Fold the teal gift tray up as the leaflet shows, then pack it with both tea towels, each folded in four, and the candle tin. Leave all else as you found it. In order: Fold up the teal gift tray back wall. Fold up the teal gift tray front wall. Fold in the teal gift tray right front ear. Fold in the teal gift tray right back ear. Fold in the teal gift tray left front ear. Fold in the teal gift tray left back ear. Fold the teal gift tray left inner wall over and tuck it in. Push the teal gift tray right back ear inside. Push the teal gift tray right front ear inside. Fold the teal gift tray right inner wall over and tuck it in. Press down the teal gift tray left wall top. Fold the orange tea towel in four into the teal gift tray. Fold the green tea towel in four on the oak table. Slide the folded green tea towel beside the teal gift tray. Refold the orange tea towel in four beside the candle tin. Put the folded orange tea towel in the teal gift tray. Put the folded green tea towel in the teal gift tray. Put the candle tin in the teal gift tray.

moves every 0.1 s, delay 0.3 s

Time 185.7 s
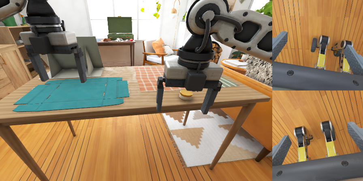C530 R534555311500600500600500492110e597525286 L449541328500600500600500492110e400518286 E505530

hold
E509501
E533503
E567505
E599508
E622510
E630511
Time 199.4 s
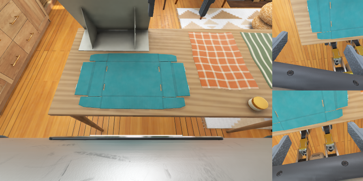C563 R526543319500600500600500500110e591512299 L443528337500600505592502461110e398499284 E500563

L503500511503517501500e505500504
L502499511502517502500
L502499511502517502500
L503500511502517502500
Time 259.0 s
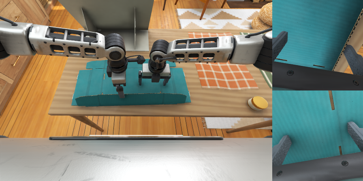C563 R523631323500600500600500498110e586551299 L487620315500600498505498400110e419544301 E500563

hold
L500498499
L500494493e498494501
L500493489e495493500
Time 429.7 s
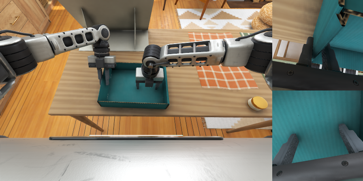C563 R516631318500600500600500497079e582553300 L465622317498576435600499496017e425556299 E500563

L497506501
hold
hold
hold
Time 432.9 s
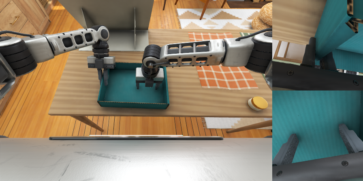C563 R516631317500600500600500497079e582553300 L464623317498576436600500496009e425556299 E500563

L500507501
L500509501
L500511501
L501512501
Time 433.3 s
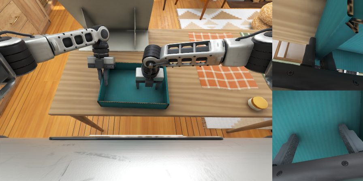C563 R516631317500600500600500497079e582553300 L464623317498576436600500496009e425556299 E500563

L501512501
L501513500
L501514500
L501515499
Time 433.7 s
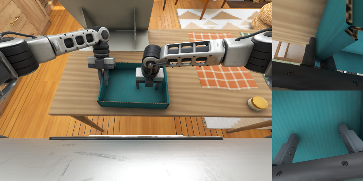C563 R516631318500600500600500497079e582553300 L464624317497576436600500496009e426557299 E500563

L501516499
L501517499
L501517498
L501516497
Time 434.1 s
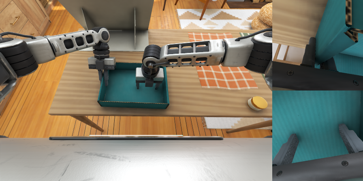C563 R516631318500600501600500497079e582553300 L464625318497578438600501496009e425557299 E500563

R501517500 L501516497
hold
hold
hold
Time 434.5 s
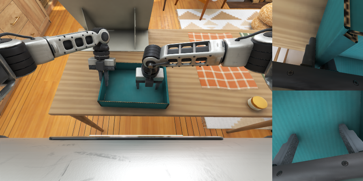C563 R516631318500600501600500497079e582553300 L464627319497581441600500495009e425557299 E500563

hold
hold
L501513497492499500528
hold
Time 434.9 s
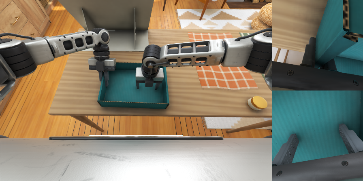C563 R516631318500600501600500497079e582553301 L464627319497581441600500495009e425557299 E500563

hold
hold
L499512496
L497512496491500505500
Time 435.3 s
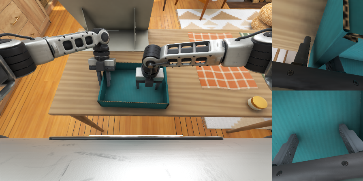C563 R516631318500600501600500497079e582553301 L464627319498581442600500496038e424557299 E500563

R501517500 L496511496491500509500
L495511496490501511500
L494511496490501511500
L494512496491501510500
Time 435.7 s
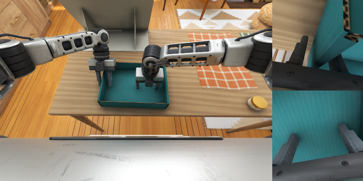C563 R516631318500600501600500497079e582553300 L465627319498582443600501497037e424557299 E500563

L494512496491501510500e525504505
L494512496491501509500
L495513496490501508500
hold
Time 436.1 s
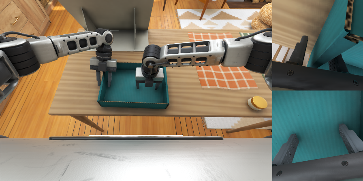C563 R516631318500600501600500497079e582553300 L463627319487581443599514498037e427557300 E500563

L497513496490501503500
hold
hold
L497510496489503500504
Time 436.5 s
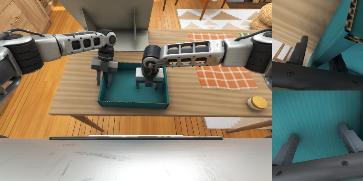C562 R516631318500600501600500497079e582553301 L462628319481580443597523499037e430556301 E500563

L498508496489504498500
L498506496489504497500
L499504497490504496500
L499502497491504496500
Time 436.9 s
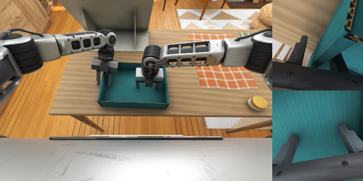C563 R516631318500600501600500497079e582553300 L462628319481580443597522499041e430556301 E500563

L500500498492504496500
L501499498492504496503
L501498499494504496500
L502493499499502496500
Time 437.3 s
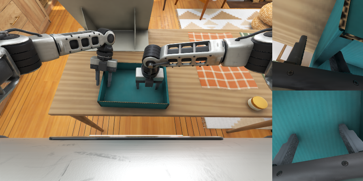C563 R516631318500600500600500497079e582553300 L462627318484579441599515494041e429556301 E500563

R501516500 L502487500503499496503
L502479501508497495500
L502473500511496494500
L499471500513497494500
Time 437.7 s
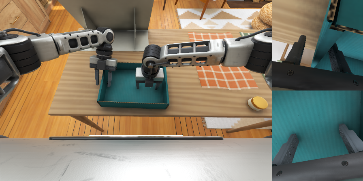C563 R516631317500600500600500497079e582553300 L463624317486578439599509490044e427555300 E500563

L497471501513498495500
L495472501513499497500e472480490
L493473502513499499505
L493478502511500500500
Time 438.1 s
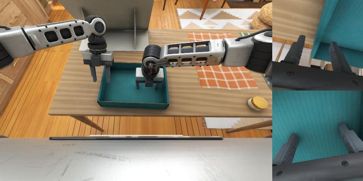C563 R516631317500600500600500497079e582553300 L464613317496588453600502495047e414549297 E500563

L495484502508500500500
L497493501
L499499502
hold
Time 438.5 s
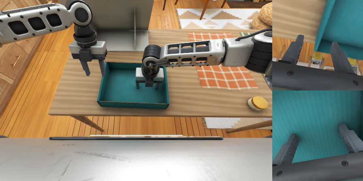C563 R516631317500600500600500497079e582553300 L461601317498596471600500496052e403541293 E500563

L500502502500500500503
L500502501
hold
R501515500500500500503
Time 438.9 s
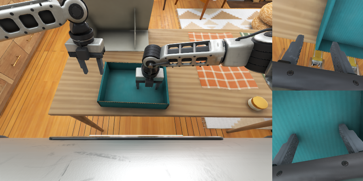C563 R516631317500600500600500497079e582553300 L461599317498597474600501496052e402540292 E500563

R501509500500500500503 L500501502499500499503
R501501500500500500492 L500501502499500499494
R501488500
R501474500500501500472
